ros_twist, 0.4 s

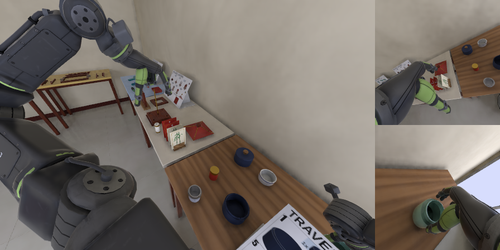R 484 -249 87, -1 -3 -100, 34 -94 2, 82, tips 15 -2 125, 23 95 125, 6 95 125, -10 40 66, -21 39 60. L 278 401 479, 0 0 -100, -100 0 0, 96, tips 15 12 123, 23 -106 124, 6 -106 125, -10 -40 66, -21 -39 60. Base. Camera 83 62 655, 57 55 -62, 70 -72 0

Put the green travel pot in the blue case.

right_twist: {linear: {x: 0.000, y: 0.000, z: 0.000}, angular: {x: 0.00, y: 0.00, z: 0.00}}
right_gripper: {position: 0.071}
right_thumb: {thumb_x: 0.000, thumb_y: 0.011, thumb_z: 0.000}
right_index: {index_x: 0.000, index_y: -0.019, index_z: 0.000}
right_middle: {middle_x: 0.001, middle_y: -0.018, middle_z: 0.000}
right_ring: {ring_x: 0.000, ring_y: 0.000, ring_z: 0.000}
right_little: {little_x: 0.000, little_y: 0.000, little_z: 0.000}
left_twist: {linear: {x: 0.000, y: 0.000, z: 0.000}, angular: {x: 0.00, y: 0.00, z: 0.00}}
left_gripper: {position: 0.096}
left_thumb: {thumb_x: 0.000, thumb_y: 0.000, thumb_z: 0.000}
left_index: {index_x: 0.000, index_y: 0.000, index_z: 0.000}
left_middle: {middle_x: 0.000, middle_y: 0.000, middle_z: 0.000}
left_ring: {ring_x: 0.000, ring_y: 0.000, ring_z: 0.000}
left_little: {little_x: 0.000, little_y: 0.000, little_z: 0.000}
cmd_vel: {linear: {x: 0.000, y: 0.000}, angular: {z: 0.000}}
